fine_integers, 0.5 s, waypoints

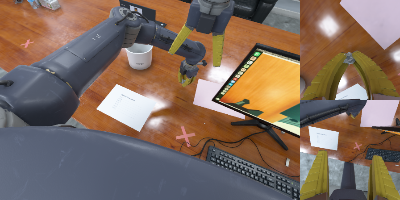R 447 0 419, 0 0 -100, -7 -100 0, 110. L 639 -8 53, 0 0 -100, -69 -72 0, 14. Camera 84 22 718, 48 17 -86, 33 -94 0
44666,0,41937,-31388,1071,11,11012,63885,-753,5327,-29102,11759,-25,1362

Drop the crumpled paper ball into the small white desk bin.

44656,6,41946,-31391,1073,2,11020,64396,552,17293,-29116,11755,36,1223
